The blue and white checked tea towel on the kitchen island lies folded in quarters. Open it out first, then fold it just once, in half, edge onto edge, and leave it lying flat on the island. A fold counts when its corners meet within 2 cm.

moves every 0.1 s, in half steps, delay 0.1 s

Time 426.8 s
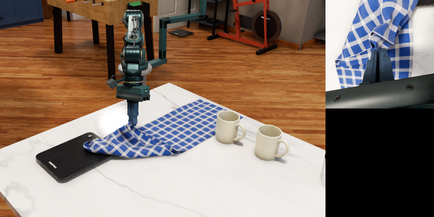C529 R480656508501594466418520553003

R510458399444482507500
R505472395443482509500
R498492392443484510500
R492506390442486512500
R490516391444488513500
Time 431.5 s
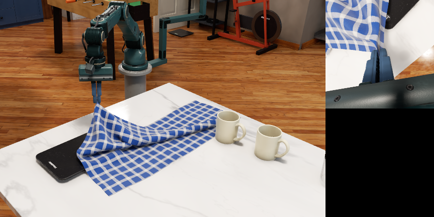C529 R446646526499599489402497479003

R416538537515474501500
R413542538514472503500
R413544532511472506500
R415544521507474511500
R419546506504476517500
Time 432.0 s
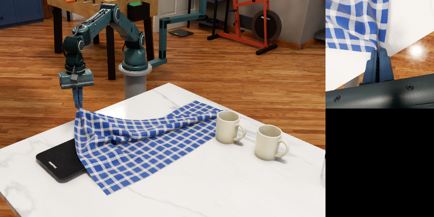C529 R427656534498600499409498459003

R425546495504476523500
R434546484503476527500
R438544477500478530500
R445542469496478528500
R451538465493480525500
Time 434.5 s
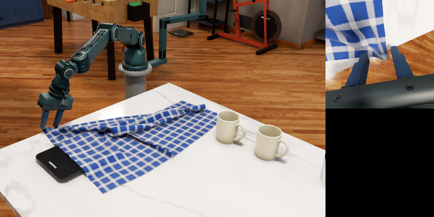C529 R402671524467594489431468435040

R544434512504502484493
R560450516505504476500
R568470519505506470500
R573484521506506468500
R582482527507506471497
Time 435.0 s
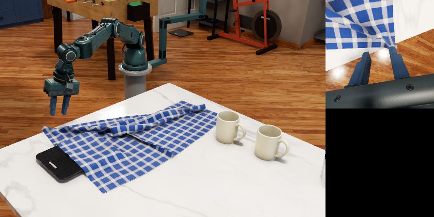C529 R413659527480598493426480436033

R595482527506508472500
R608480530507508477500
R615480535506508485500
R625478536505508493500
R627478537503508497500
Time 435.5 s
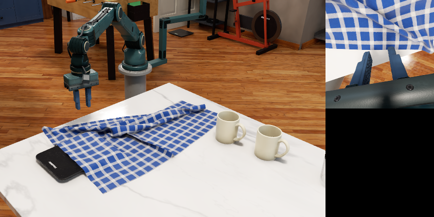C529 R436655534499600498420498440030

R630478536503506499500
R628480535503506499500
R628488533501508498500
R627502531501508498500
R628514529500508500500
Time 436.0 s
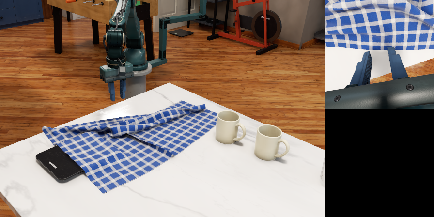C529 R466650542500600500417500445030

R629522527500508500500
R629524527500508500500
R629526527501506498500
R629526527501506498500
R627524526501508498500
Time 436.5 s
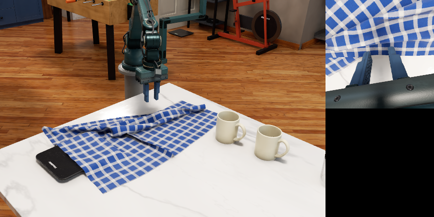C529 R497655549500600500413500450030

R629526527500508500500
R631526528500508500500
R631526528500506500500
R627524526501506498500
R623526525501508498500
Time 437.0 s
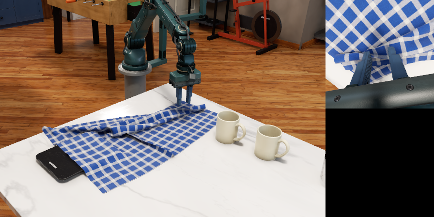C529 R528661555500600500410500456030

R616528522500508500500
R597534520
R567540515498502499500
R536544507499502497500
R514542503
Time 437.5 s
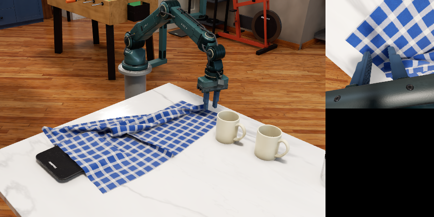C529 R553668560499600500408500460030

R504534501
R500518500
hold
hold
hold
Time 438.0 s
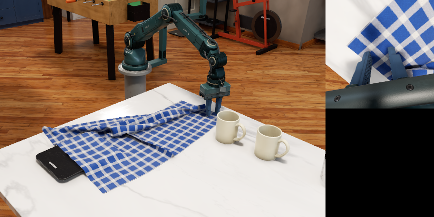C529 R555675561500600500408500461030

hold
R500502500
R500504500
R500506500
R500506500
R500506500
R500506500
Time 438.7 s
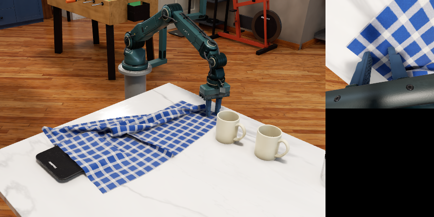C529 R555676561501600500408500461030

R505504498500502500500
R515504495500504500500
R528506489500506500500
R538506484500508500500
R545506483502510501500
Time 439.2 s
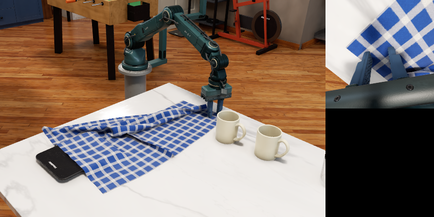C529 R557676560501600500407500463030

R550504480502512501500
R548504482500512500500
R545506483500510500500
R535506487500508500500
R525506490500506500500
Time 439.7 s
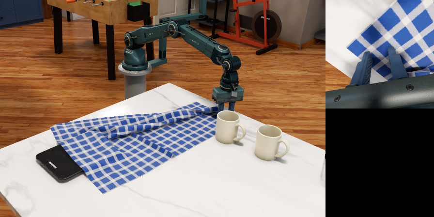C529 R567676555500600500404500471030

hold
R507506498
hold
hold
hold
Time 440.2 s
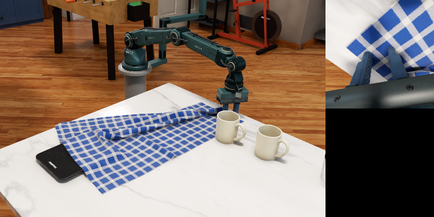C529 R571676554500600500403501474030

hold
R500488500
R499472502
R493448502
R480436503500502500510
R458442503
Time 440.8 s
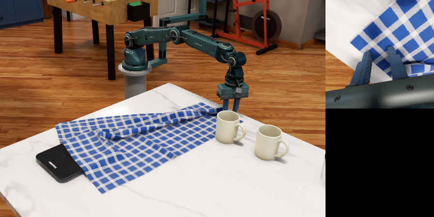C529 R570670554500600500403500474030

R439460509499504502500
R426476510499506502515
R407480514499506502500
R390480514500506500500
R378480516500506500500
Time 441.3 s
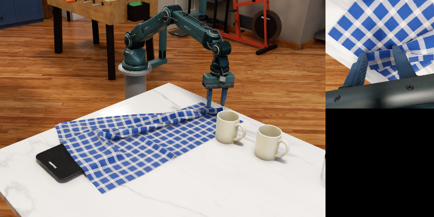C529 R553662556500600500402500478045

R379486514500506500500
R380498513
R379510508500506500500
R378520506
R381524504499506502500
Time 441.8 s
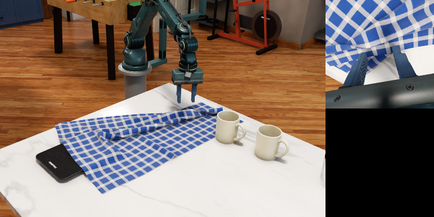C529 R524661559500600499402500483045

R385528504501504503500
R398532504501504503500
R425536502500504500500
R452540501
R477540500
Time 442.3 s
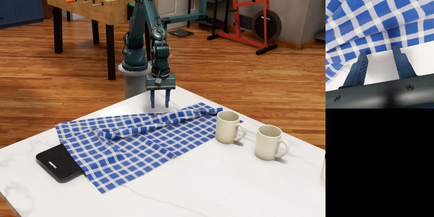C529 R501668560500600499401500486045

R491534501
R500520500
hold
hold
R500500500
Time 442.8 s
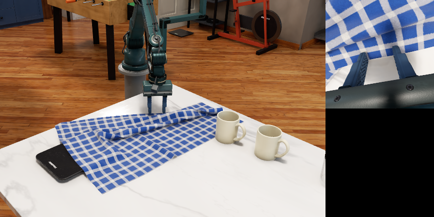C529 R499674560500600499401500486045

hold
R499504502
R497508501502500501500
R497514501
R498514499
R500512500
hold
